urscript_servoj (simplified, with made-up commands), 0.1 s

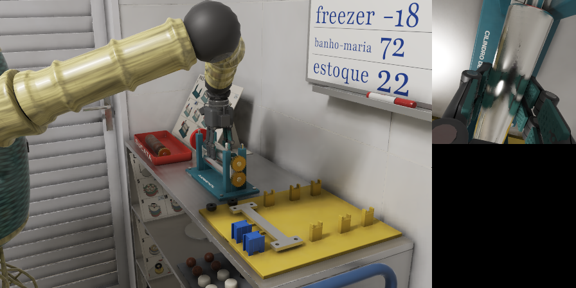R joints 113 27 59 98 109 69 -22, 760 -47 106, 0 -1 -100, 100 -10 0, 43. Torso joints 695. Base. Camera 88 -1170 546, 48 82 -30, 86 -51 -2
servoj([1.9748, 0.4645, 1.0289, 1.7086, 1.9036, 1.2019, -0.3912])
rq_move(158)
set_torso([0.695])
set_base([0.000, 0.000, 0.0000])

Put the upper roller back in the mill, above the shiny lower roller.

servoj([1.9727, 0.4683, 1.0293, 1.7129, 1.8995, 1.1925, -0.3891])
rq_move(183)
